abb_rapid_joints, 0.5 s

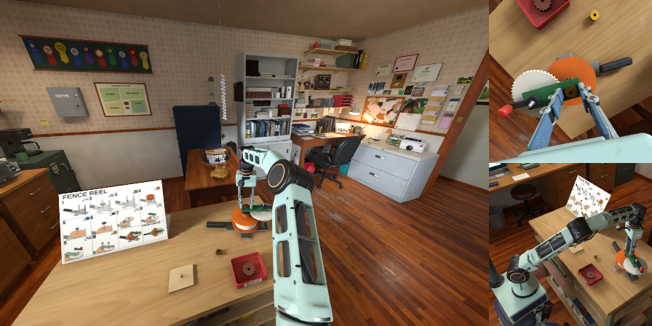R joints 34 53 37 56 -29 78 22, 641 -192 154, 0 0 -100, 44 90 0, 38. Torso joints 329. Camera 5 98 682, 84 -37 -39, -40 -92 0
MoveAbsJ [34.2,53.4,36.9,56.4,-29.4,78.3,22.5], vmax, fine, tool0;
g_MoveTo 37.6;
Set_torso [329.3];

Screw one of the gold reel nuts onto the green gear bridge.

MoveAbsJ [38.4,56.4,48.0,56.7,-38.9,80.7,-32.1], vmax, fine, tool0;
